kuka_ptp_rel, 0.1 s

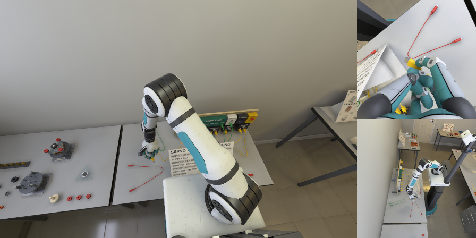R joints -34 52 106 25 37 11, 387 299 993, -32 9 -94, 95 4 -31, 23, tips 0 33 85, 12 -7 145, -6 -10 125, -10 9 145, 18 6 101. Torso joints 937. Base. Camera 16 179 1874, 59 -9 -80, -14 -99 0

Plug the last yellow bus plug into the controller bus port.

PTP_REL {A1 0.89, A2 -1.91, A3 1.21, A4 -4.03, A5 -0.55, A6 -4.94}
GRIP(22.4)
